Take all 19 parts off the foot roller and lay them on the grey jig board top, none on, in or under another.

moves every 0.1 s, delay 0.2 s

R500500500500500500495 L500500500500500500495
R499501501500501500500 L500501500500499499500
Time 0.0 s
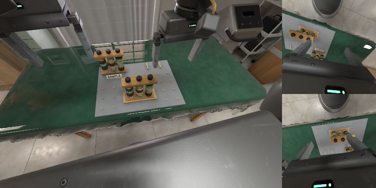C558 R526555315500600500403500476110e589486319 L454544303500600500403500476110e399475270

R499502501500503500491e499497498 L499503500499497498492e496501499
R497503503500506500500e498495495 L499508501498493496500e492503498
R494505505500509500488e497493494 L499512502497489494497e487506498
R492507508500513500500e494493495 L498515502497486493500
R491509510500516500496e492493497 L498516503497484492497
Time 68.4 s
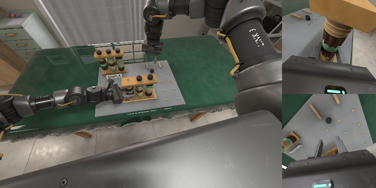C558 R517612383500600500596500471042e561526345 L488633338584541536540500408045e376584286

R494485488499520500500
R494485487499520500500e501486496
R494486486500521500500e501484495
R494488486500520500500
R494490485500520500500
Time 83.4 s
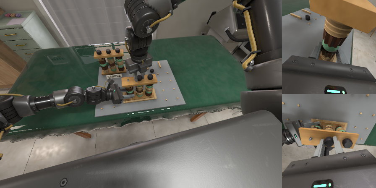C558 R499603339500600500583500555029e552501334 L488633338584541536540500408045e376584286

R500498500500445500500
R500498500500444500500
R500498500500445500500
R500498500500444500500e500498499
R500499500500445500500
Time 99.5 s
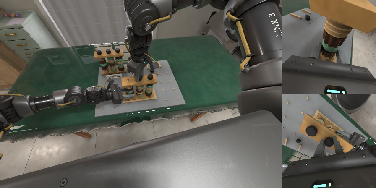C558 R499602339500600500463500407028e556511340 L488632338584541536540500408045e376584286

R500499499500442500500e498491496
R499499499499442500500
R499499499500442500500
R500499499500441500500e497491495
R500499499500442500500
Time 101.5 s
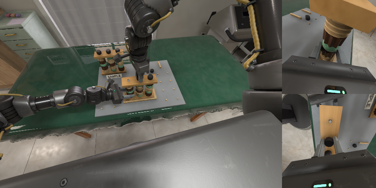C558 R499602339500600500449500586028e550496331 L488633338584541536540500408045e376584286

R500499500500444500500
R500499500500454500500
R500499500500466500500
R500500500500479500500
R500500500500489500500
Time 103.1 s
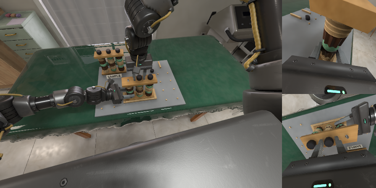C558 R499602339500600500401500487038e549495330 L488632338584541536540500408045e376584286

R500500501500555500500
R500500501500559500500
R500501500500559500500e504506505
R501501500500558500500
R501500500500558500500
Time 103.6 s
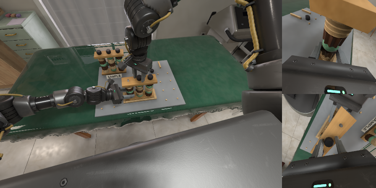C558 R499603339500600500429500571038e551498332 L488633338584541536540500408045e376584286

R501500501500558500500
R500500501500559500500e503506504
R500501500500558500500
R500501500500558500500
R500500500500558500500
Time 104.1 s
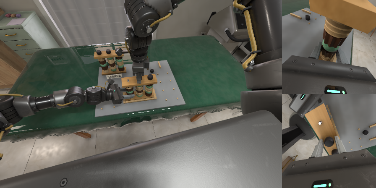C558 R499603339500600500526500597038e553502335 L488633338584541536540500408045e376584286

R500500501500558500500e502506503
R500500500500558500500
R500500500500558499500
R500500500500557499500
R500500500500558500500e502506503
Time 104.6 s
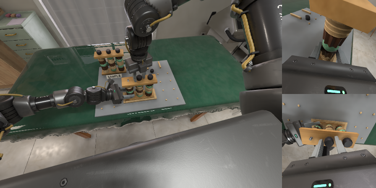C558 R499602339500600500596500527038e555506338 L488633338584541536540500408045e376584286

R500500500500559500500
R501500500500559500500
R500501501500557500500
R500501501500558500500e501506503
R500500500500558500500
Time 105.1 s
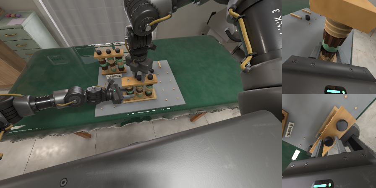C558 R499602339500600500572500431038e556510340 L488633338584541536540500408045e376584286

R500500499500558500500
R500500500500558500500e501504502
R500500501500558500500e499495498
R500500501500556500500
R500500500500546500500
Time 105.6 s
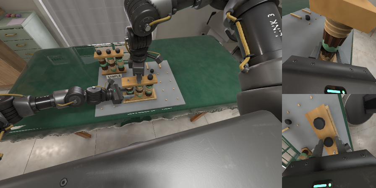C558 R498603339500600500477500403038e556512340 L488633338584541536540500408045e376584286

R500500501499533500500e501502501
R500500501499520500500
R500500500500511500500
hold
R500500500500501500500
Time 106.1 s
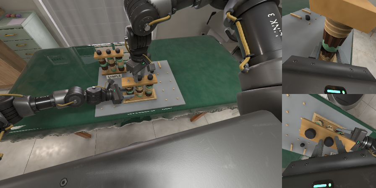C558 R498603339500600500430500429038e556513341 L488633338584541536540500408045e376584286

hold
R500500501500500500493
hold
R500501501500500500493
hold
R500500500500500500493
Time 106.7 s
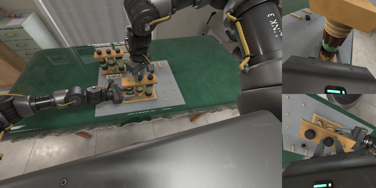C558 R499603339500600500429500430028e556513341 L488633338584541536540500408045e376584286

hold
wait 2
R500498500
R499496499500497500500
R499496499500479500500
R499496499500460500500
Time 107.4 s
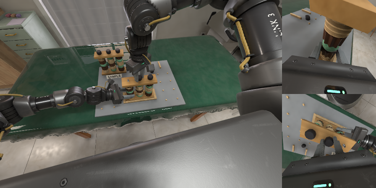C558 R499603339500600500429500430028e556513340 L488633338584541536540500408045e376584286

R500496499500450500500e500490496
R500496499500447500500
R500496499500447500500
R500496499499447500500e499490495
R500496499499447500500
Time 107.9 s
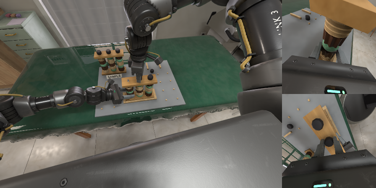C558 R499603339500600500495500400028e556510339 L488633338584541536540500408045e376584286

R500496499500447500500
R500496499500447500500
R500496500500446500500e497489494
R500496500500447500500
R500497499500447500500
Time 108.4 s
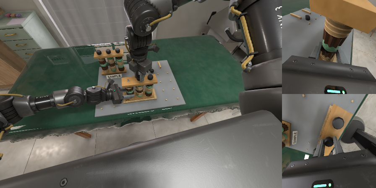C558 R499602339500600500583500444028e555506337 L488633338584541536540500408045e376584286

R500497499500448500500
R500497499500449500500e496489494
R500497500500457500500
R500499500500468500500
R500500500500480500500
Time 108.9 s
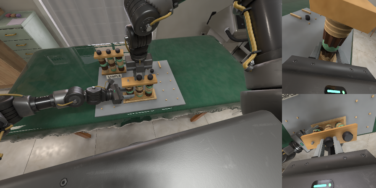C558 R499602339500600500597500523028e554503336 L488633338584541536540500408045e376584286

R500500500500489500500
R500500500500495500500
hold
hold
R500495500
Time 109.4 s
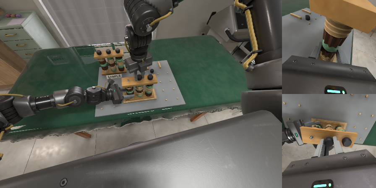C558 R499601339500600501588499548028e553501335 L488633338584541536540500408045e376584286

R500490500
R501484501
R504483505
R511488517499502500500
R518496529499504500500
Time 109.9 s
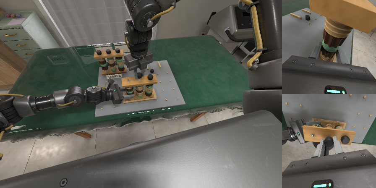C558 R499597339500600501588500548028e554499334 L488633338584541536540500408045e376584286

R524502537500505500500
R525504540500505500500e515505503
R525504541500505500500
R524505541501505500500e512512507
R525507541501505499500e513518510
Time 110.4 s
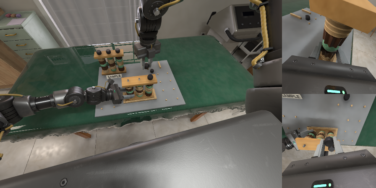C558 R509595355500600499591500542028e562499334 L488633338583541536540500408045e376584286

R525510540501505499500e512522511
R525514538500505500500
R523519536500506500500
R521525534501506500500e504529512
R519530531501506500500
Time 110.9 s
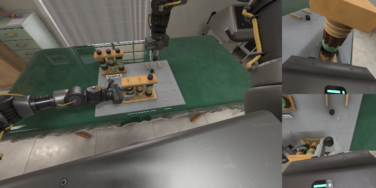C558 R522600375500600499594500533028e568508339 L488633338583541536540500408045e376584286

R518536527501506500500
R517540523500506500500e500534511
R515542520500506500500e501540511
R514542518501506500500
R512541516501506500500
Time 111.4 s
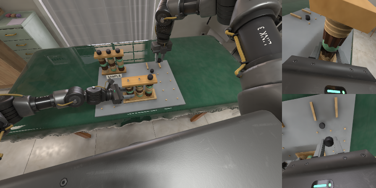C558 R531618389500600499597500523028e568524344 L488633338583541536540500408045e376584286

R511537513501505500500
R507531509e496528502
R502526505
R499520503500500500500
R499516502
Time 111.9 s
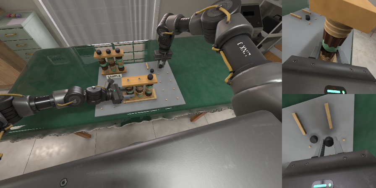C558 R537636396500600500599500515028e567541348 L488631338583541536540500408045e376583286

R500515500
R500512500
R500507500
hold
hold
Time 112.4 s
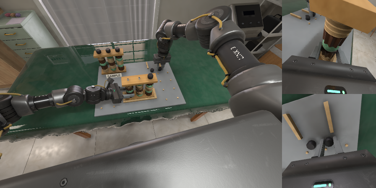C558 R536643396500600500599500515028e565546348 L488631338584541536540500408045e376583286

R500500500500500500514
R500500500500500500512
hold
hold
hold
hold
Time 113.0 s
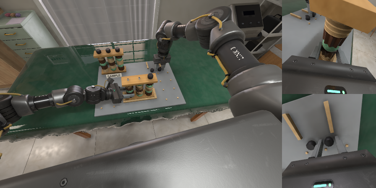C558 R537643396500600500599500515040e565546348 L488631338584541536540500408045e376583286

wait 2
R500496501500500500505
R500489501
R499480500
R498474498500501500500
R496466492500502500497
R493461486500504500500
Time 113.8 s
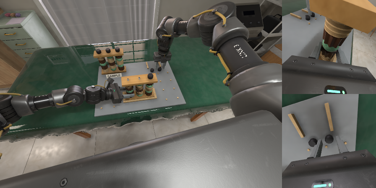C558 R536637396500600500599500515045e566543348 L488631338584541536540500408045e376583286

R492458483500505500500
R493457481499505500500e510467495
R492459480499505500500
R490460479499505500500
R489464475499505500500e504470491
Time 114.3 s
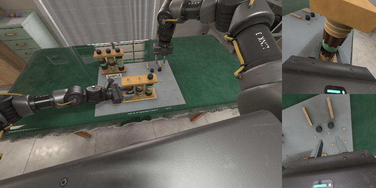C558 R532616387500600501600500507042e573528345 L488633338584541536540500408045e376584286

R488465471499505500500
R486470467500505500500e503469489
R484475465500506500500e500472489
R484480463499506500500
R485484462499505500500
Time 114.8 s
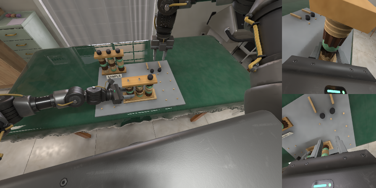C558 R525599372500600501600500497042e575512340 L488633338584541536540500408045e376584286

R485486461499505500500e498482492
R484487460499505500500e493478490
R483487458499505500500
R483489458499505500500
R486499467499504500500
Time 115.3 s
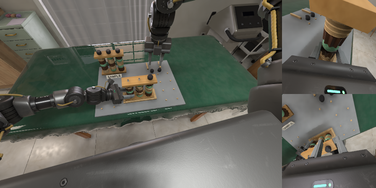C558 R517591351500600501599500488042e574503335 L488633338584541536540500408045e376584286

R490511478
R494518489499501500500
R497521495
R499520499
R500520500e497510505
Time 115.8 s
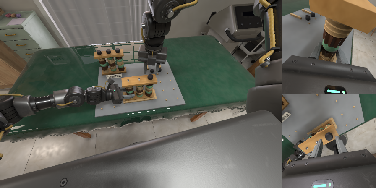C558 R513595341501600500599499484042e571504336 L488633338583541536540500408045e376584286

R500517501
R500513501
R500507501
hold
hold
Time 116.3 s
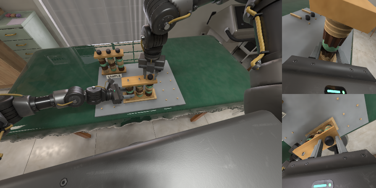C558 R513603341501600500599499484042e569509339 L488632338583541536540500408045e376584286

R501500500
hold
R500500500500500500493
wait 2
R500500501500500500493
hold
